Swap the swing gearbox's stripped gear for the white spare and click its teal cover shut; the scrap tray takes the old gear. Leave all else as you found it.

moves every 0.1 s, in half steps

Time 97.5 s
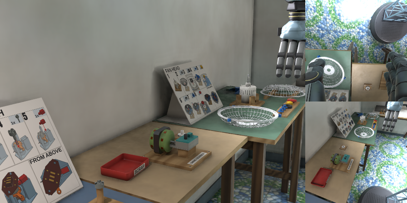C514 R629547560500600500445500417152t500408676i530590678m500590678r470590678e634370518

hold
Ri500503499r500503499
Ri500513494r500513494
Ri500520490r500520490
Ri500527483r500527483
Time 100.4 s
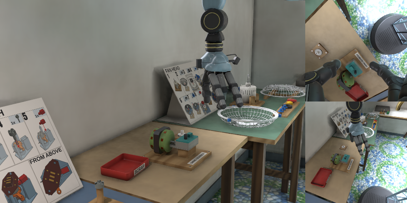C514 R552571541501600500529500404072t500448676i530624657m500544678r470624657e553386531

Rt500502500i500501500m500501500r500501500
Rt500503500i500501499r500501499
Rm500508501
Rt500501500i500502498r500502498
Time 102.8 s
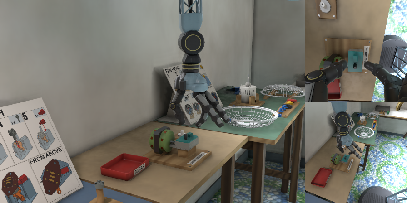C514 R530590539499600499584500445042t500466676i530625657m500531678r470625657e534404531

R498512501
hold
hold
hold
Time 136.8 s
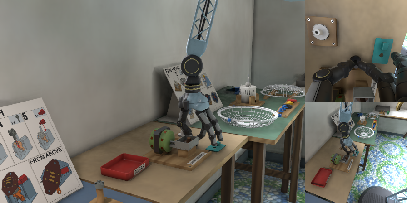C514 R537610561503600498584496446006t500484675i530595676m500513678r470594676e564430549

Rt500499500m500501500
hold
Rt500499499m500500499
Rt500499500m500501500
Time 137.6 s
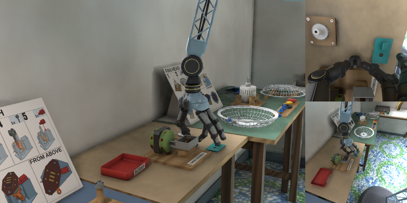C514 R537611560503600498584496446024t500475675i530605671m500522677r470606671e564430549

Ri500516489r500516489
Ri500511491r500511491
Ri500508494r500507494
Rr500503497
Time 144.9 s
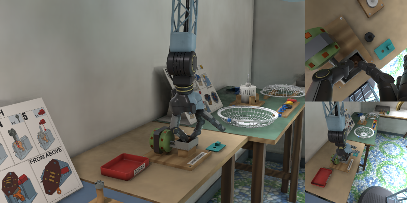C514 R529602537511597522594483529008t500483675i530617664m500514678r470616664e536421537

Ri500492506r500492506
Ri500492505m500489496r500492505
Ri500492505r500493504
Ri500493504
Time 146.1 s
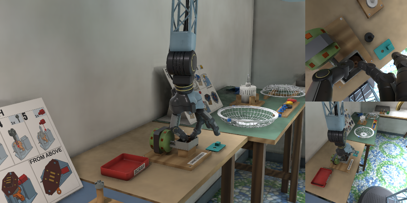C514 R529601537511597522594483529008t500483676i530597676m500514678r470596676e536420537

R500494500
Rm500491496
R500496500m500491497
R500496500
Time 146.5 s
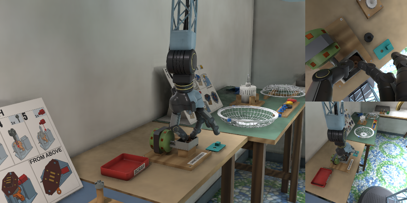C514 R529600537511597522594483529008t500483676i530596676m500514678r470595676e536419537

R500496500
Rt500506498i500499500m500492497
Rt500505498m500493497
Ri500500499r500501499
Ri500501499
R500498500i500502499r500502499
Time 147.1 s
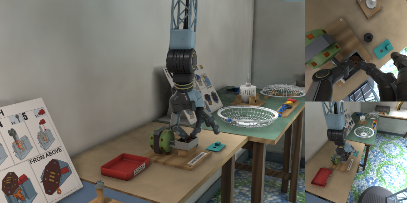C514 R529600537511597522594483529008t500483675i530595676m500514678r470595676e536419536

R500494500
R502492499
R502492499
R500492500
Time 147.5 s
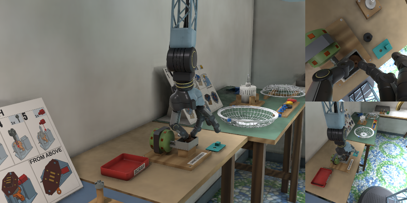C514 R529599537511597522594483529008t500483675i530597675m500514678r470597675e536417536

R500490500
R499490498
R499490498
R500490500
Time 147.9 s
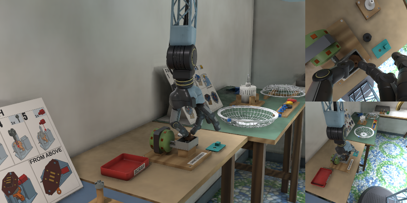C514 R529597537511597522594483529008t500483675i530597675m500514678r470597675e535415535

R500490500
R502490499
R500490500
R500490500
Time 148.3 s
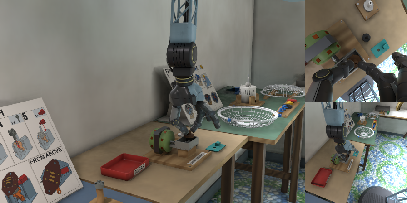C514 R529595537511597522594483529008t500483675i530597675m500514678r470597675e535413535

R500492500
R500492500
R500492500
R500490500
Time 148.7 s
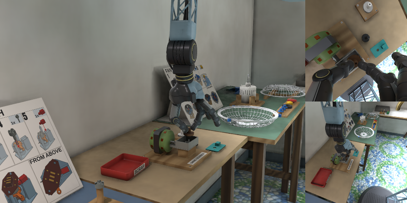C514 R529593537511597522594483529008t500483675i530597675m500514678r470597675e535411534

R500490500
R498492501
hold
hold
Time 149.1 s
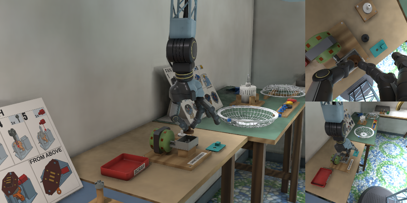C514 R529591537511597522594483529008t500483675i530597675m500514678r470597675e535410533

hold
R491498489
R480498474e491500496
R465498460
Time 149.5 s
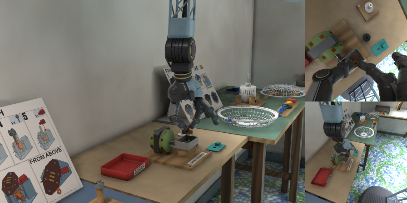C514 R527591535511597522594483529008t500483675i530597675m500514678r470597675e534410533

R457498451
R450498446
R447500445
R439504455e449506468
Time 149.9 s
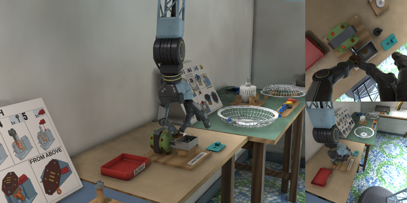C514 R517591524511597522594483529008t500483675i530597675m500514678r470597675e524410527

R428506464e447508464
R420508463e441510458
R421508460e443510457
R428510468e450514462
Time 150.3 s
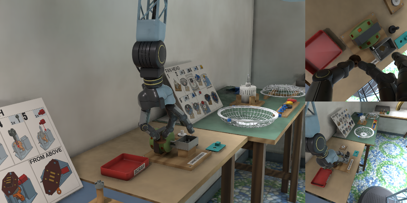C514 R501592516511597522594483529008t500483675i530597675m500514678r470597675e513413519

R433512481e462512471
R436514489i500499501m500491497r500498501
R438514490
R437514488
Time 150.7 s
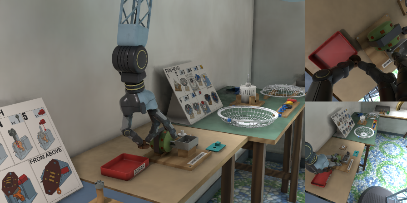C514 R489595513511597522594483529008t500483675i530596676m500514678r470596676e505416513

R439516487
R450520490
R460524491e489530497
R464526491
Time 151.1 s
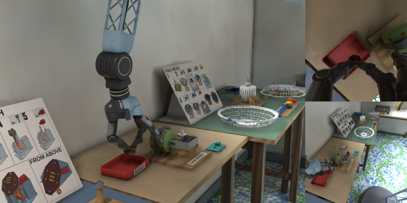C514 R476599510511597522594482529008t500483675i530596676m500514678r470595676e500422510

R467526491
R477528493
R486528496
R495530499t500506498i500499500m500491496
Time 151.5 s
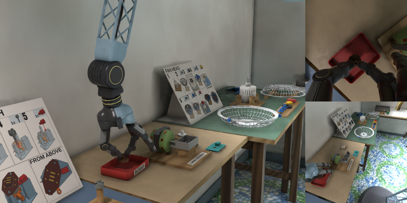C514 R471606509511597522594482529008t500483675i530596676m500514678r470595676e498429509

R495526499
R498518497
hold
hold
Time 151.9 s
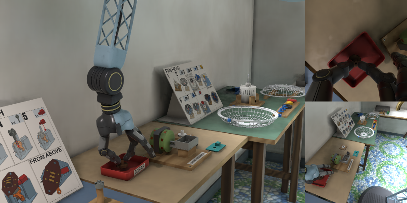C514 R470609508511597522594483529008t500483675i530594676m500514678r470595676e496432508

hold
hold
R500504500
R500508500
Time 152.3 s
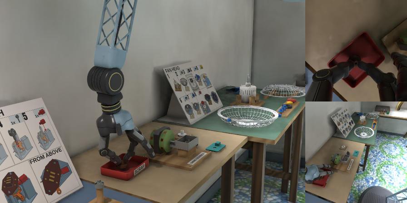C514 R471610509511597522594483529008t500483675i530595676m500514678r470595676e496433508

R500510500
R500508500
R500506500
R500506500
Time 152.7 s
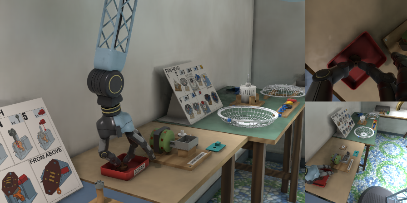C514 R470611509511597522594483529008t500483675i530595676m500514678r470595676e496434508

R500506500
R500504500
R498504501
hold
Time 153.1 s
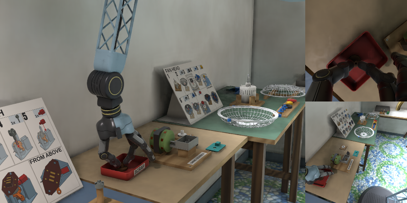C514 R470613509511597522594483529008t500483675i530595676m500514678r470595676e496435508

R500504500
hold
R500504500
R500504500
R500500500t500507497m500490496
Rm500489496
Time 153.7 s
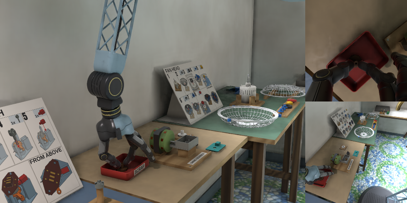C514 R470613509511597522594483529008t500483675i530595676m500514678r470595676e496436508

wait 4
Rt500506498m500490496
Rt500503499m500495498
Rt500499500m500501500
hold
Rt500499500
Rt500499500m500501500
Rt500498500m500502500
Rt500494500i500506497m500507500r500505497
Rt500493500i500516491r500516491
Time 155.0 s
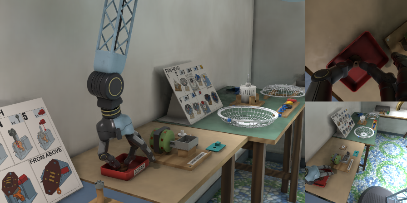C514 R470613509511597522594483529015t500480676i530596676m500518678r470596676e496436508

Rt500496500i500520488m500504500r500517491
Rt500498500i500519488r500516490
Ri500515490r500514490
Ri500509493r500511491
